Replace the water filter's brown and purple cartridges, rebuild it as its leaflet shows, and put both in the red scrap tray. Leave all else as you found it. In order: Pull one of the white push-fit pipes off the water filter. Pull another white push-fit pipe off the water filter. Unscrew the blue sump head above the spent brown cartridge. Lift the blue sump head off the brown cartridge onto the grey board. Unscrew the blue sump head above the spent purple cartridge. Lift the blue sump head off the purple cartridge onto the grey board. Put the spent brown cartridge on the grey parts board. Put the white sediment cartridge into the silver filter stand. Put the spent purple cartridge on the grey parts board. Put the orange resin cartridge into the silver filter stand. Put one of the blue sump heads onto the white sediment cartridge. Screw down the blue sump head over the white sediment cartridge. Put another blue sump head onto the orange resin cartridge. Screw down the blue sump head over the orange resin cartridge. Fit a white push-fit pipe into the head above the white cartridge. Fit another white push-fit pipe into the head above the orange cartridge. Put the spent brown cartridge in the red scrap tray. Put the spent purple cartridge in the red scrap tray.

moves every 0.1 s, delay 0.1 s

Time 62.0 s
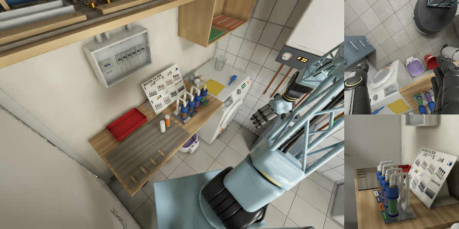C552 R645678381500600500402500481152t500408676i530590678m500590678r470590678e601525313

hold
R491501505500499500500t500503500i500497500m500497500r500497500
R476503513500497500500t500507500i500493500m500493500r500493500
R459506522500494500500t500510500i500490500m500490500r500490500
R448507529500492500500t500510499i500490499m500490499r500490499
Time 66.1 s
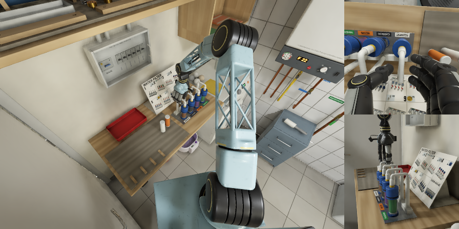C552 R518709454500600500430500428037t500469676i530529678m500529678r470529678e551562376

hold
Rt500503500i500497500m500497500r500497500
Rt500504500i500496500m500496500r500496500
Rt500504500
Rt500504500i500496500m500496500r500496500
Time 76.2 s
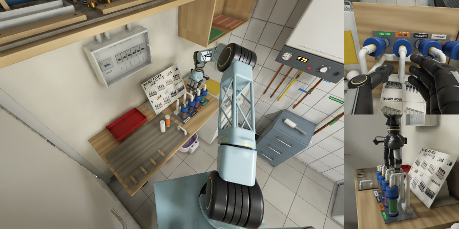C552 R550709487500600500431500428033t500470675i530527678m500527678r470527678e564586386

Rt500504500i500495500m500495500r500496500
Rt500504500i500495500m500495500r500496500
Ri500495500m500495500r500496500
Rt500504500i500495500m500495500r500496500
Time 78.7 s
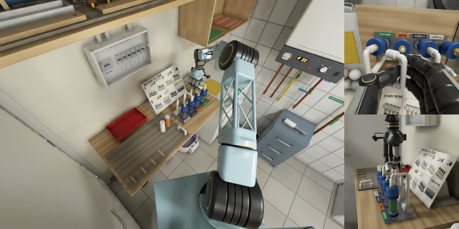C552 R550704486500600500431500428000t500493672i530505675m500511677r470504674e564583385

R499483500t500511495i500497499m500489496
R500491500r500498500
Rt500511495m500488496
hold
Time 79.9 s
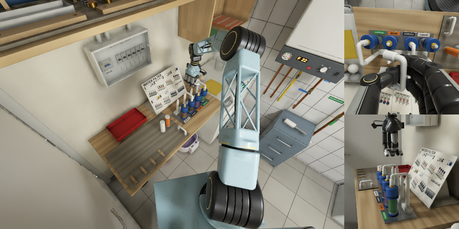C552 R535691475500600501430501428000t500494672i530500673m500511678r470501674e559565377

R458500465
R458501465
R457504466
R458506465
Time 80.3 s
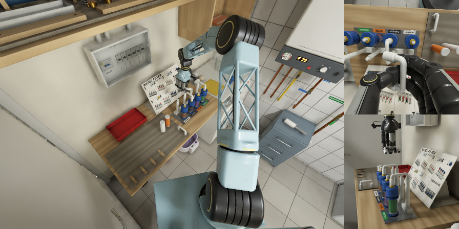C552 R520691463501600501430501428000t500494672i530500673m500511678r470501674e553558373

R459510465
R459511466
R459514467
R459514467
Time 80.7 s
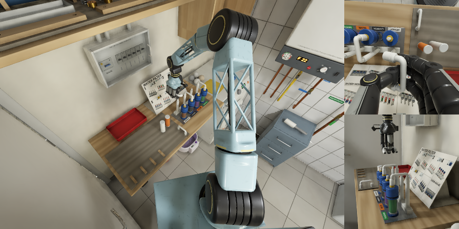C552 R503695449501600500431501428000t500494672i530500673m500511678r470501674e545553370

R460514466
R459514466
R459514466
R459514466
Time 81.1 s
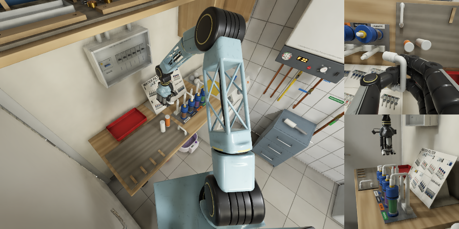C552 R486701435501600500430500428000t500494672i530500673m500511678r470501674e534551368

R459514467
R460514467
R460516467
R461519468
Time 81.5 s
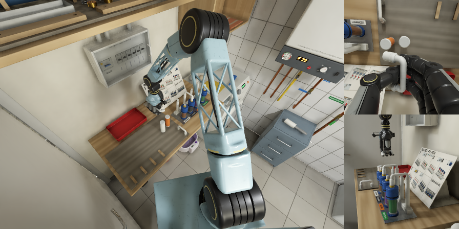C552 R468708421501600500430501428000t500494672i530500673m500511678r470501674e519551366

R466528471
R473538477
R481546484
R487550490
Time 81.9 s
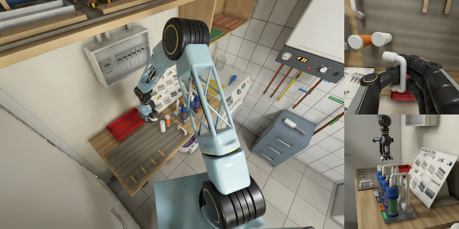C552 R456722411501600500430500428000t500494672i530500673m500511678r470501674e506559367

R493552494
R496550496
R499541498
R499529499
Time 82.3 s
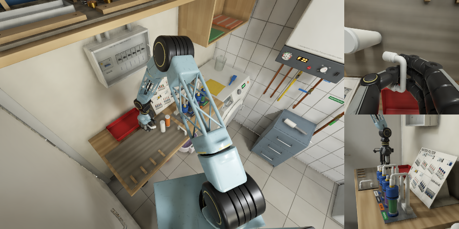C552 R454742409501600499430500428000t500494672i530500673m500511678r470501674e499573373

R500515499
hold
R501500500
hold
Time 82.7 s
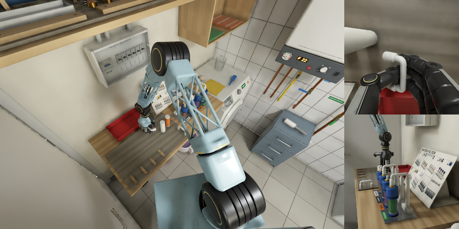C552 R454746409501600500430500428000t500494672i530500673m500511678r470501674e497576374

hold
Rt500510495i500500501m500488496r500500501
Rt500502499i500506503m500493498r500505502
Rt500493503i500511504m500500499r500511504
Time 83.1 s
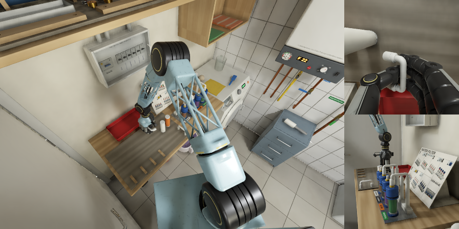C552 R454746409501600500430500428000t500494672i530502675m500512678r470502675e497576374

Rt500490504i500512504m500502500r500512504
Ri500508502
Rt500495501r500504501
hold
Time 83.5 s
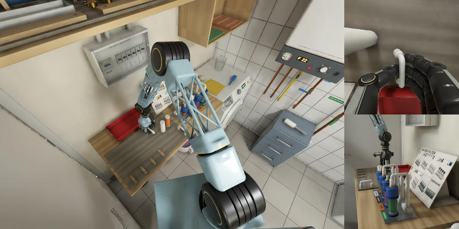C552 R454746409500600500430500428005t500485676i530513678m500513678r470513678e497576374

hold
hold
hold
R501501501498500502500
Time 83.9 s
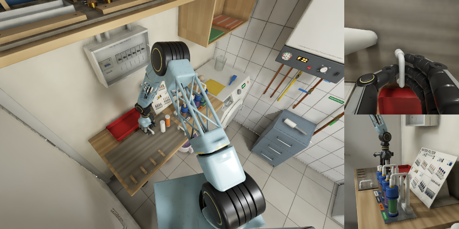C552 R454746409500600500430500428006t500484676i530513678m500513678r470514678e497576374

R502501503495500504500
R503502504493500505500
R503501504493500505500
R502502502493500505500
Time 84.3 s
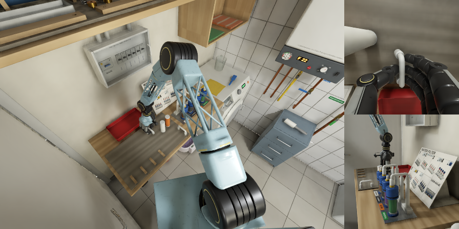C552 R454747409495600492431491428006t500484676i530513678m500513678r470514678e507580380

R501501503494500505500
R502502503494500504500
R502503502495500504500
R501504501
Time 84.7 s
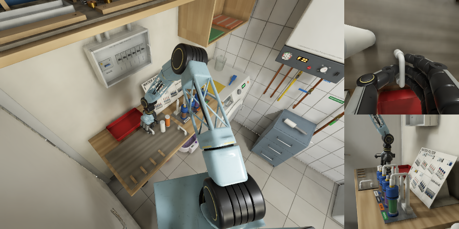C552 R455748410490598485432482429006t500484676i530513678m500513678r470514678e516584384

R501505500
R500503500499500500500
R500501500
hold
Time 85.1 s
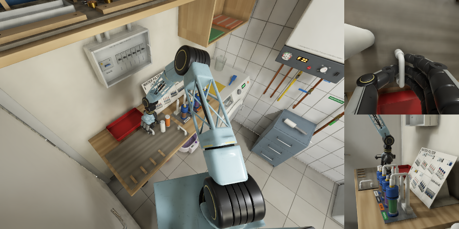C552 R455749411489598483432480430006t500484676i530513678m500513678r470514678e519587386

hold
hold
Rt500496500i500504500m500504500r500503500
Rt500493500i500507500m500507500r500507500
Rt500490500i500510500m500510500r500510500
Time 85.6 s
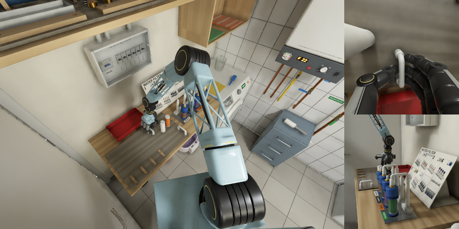C552 R455749411489598483432480430009t500482676i530515678m500515678r470515678e519587386

Rt500489500i500511500m500511500r500511500
Rt500488500i500512500m500512500r500512500
Rt500488500i500512500m500512500r500512500
Rt500488500i500512500m500511500r500512500
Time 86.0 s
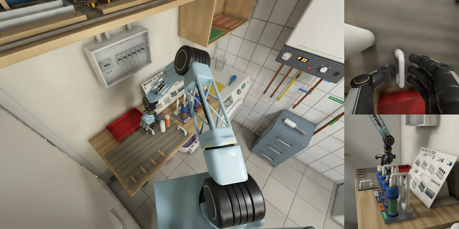C552 R455749411489598483432480430032t500472676i530527678m500527678r470527678e519587386

Rt500488500i500511500m500511500r500511500
Rt500490500i500510500m500510500r500509500
Rt500493500i500506500
Rm500503500
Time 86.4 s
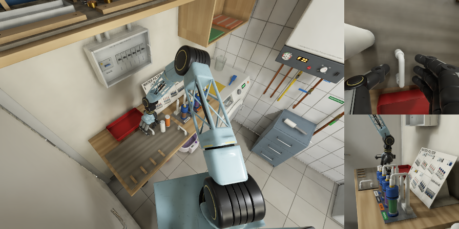C552 R455749411489598483432480430058t500458676i530540678m500540678r470540678e519587386

hold
R500494500
R500483500
R501468500500501500500
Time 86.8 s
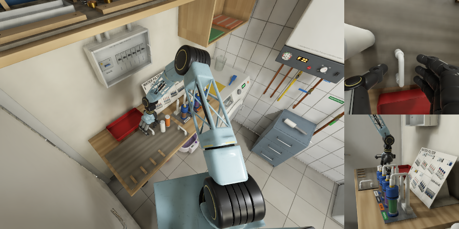C552 R455746411489598483432480430065t500455676i530543678m500543678r470543678e520585385

R502455500500503500500e507463486
R504446502501508500500
R507442503500515500500
R513450506500526499500
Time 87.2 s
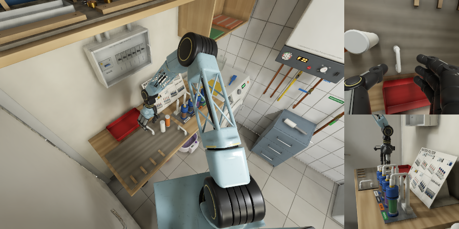C552 R456726411487598486424480438065t500455676i530543678m500543678r470543678e524568378

R519465509500538499500
R522480510500547498500
R523489511500551498500
R524492512500551498500
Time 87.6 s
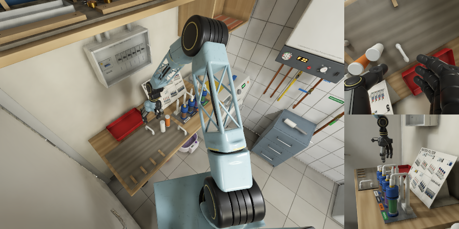C552 R464715415483598495402482492065t500455676i530543678m500543678r470543678e523554369

R524493512500551498500
R524493512500551497500
R523493511500551497500
R522492512500551498500
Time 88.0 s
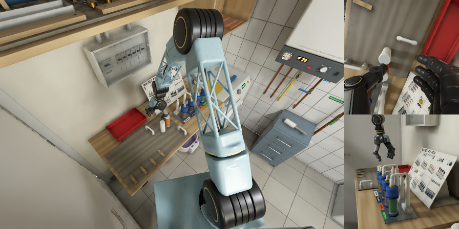C552 R473713420485599505416485552065t500455676i530543678m500543678r470543678e517549363

R523493512499551498500
R523493512499551498500
R522493512498551498500
R522493512498551498500
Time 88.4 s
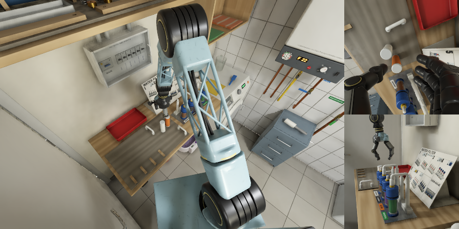C552 R483710426494599511481488597065t500455676i530543678m500543678r470543678e502545354

R523493513498551498500
R523494513498551499500
R523493513498551499500
R524494513499551500500e470515495
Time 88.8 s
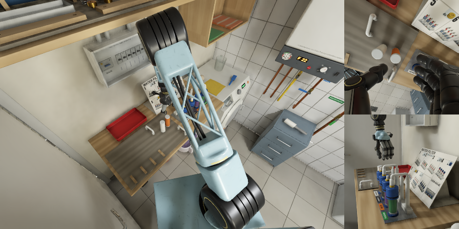C552 R493707431503600508551491586065t500455676i530543678m500543678r470543678e490549351

R523494513499551500500e473517498
R523493513499551501500
R524493513499551501500
R524493513499551501500
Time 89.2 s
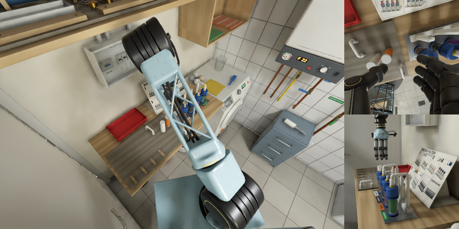C552 R501705435505600504592494539065t500455676i530543678m500543678r470543678e484554351

R524494513499551501500
R523494513500551501500
R524494513501552502500
R524493512501552502500e495516508
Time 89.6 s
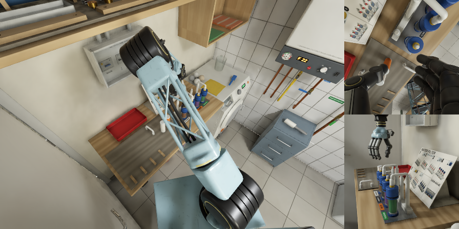C552 R512702441504600499591496460065t500455676i530543678m500543678r470543678e479562354

R525493512501551502500e496517509
R523494512501549501500
R522493512502548501500
R520494510502541501500
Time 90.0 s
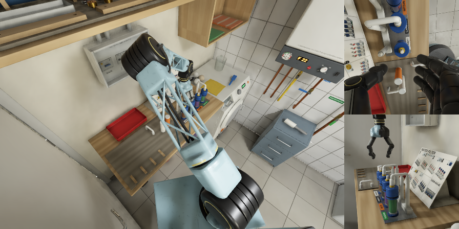C552 R521699446500600499543499410065t500455676i530543678m500543678r470543678e478568358

R515496507501530500500
R509498504500518500500
R503499502501508500500
hold
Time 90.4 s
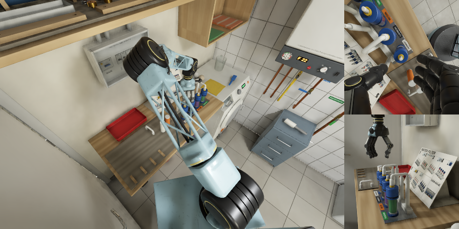C552 R525697448500600500514500401065t500455676i530543678m500543678r470543678e478570359

hold
hold
R499514500
R498528500
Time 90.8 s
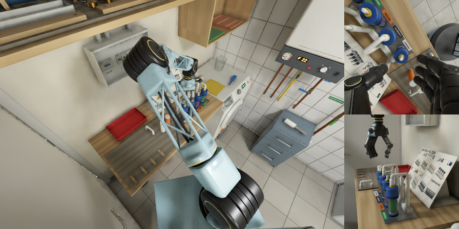C552 R525699448500600501514501401065t500455676i530543678m500543678r470543678e478571360

R498539500e497524512
R499539501500499500500e497525512
R500538499
R500536499500500500500
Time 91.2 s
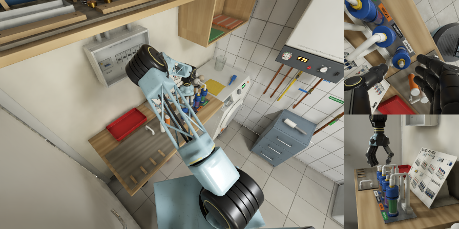C552 R525713448500600500515500401065t500455676i530543678m500543678r470543678e477578363

R501530499
R500522500
R500511500
hold
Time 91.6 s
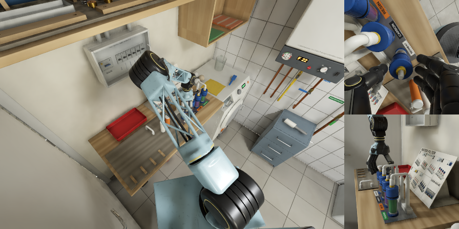C552 R525724448500600500514500401065t500455676i530543678m500543678r470543678e478586367

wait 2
Rt500502500i500498500m500498500r500498500
Rt500505500i500495500m500495500r500494500
Rt500509500i500491500m500491500r500491500
Rt500511500i500489500m500489500r500489500
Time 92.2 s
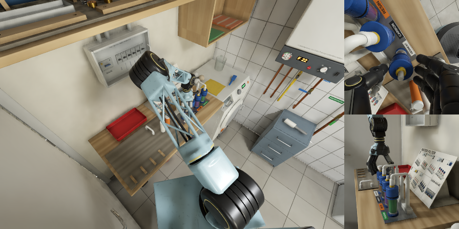C552 R525724448500600500515500401062t500456676i530541678m500541678r470541678e477586367

Rt500499500i500490500m500494500r500494500
Ri500495500m500500499r500494500
Rt500506499i500499500m500497499r500498499
R500501501t500518496i500496498m500492498r500494498
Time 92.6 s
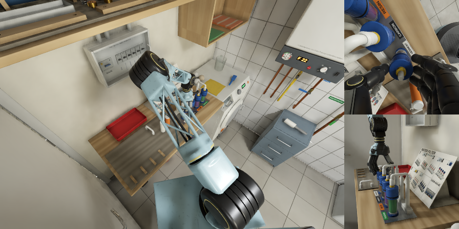C552 R525724448500600500515500401056t500457676i530530678m500537678r470530678e477586367

R500501502500499500500t500527493i500491497m500487497r500490497
R500501501500495500500t500527492i500490497m500484497r500490497
R501500499500491500500t500525492i500492498m500481496r500492498
R501500499500487500500m500479496r500492498
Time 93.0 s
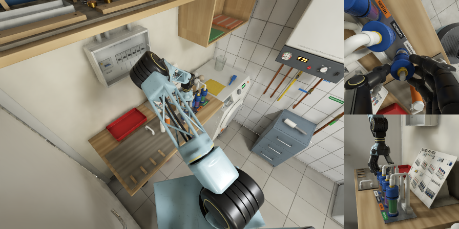C552 R524725449500600500519500402051t500464675i530524676m500538678r470525676e478586368

R501500499500484500500
R501500499500483500500t500524493
R501500499500484500500e504496501
R501500499500485500500
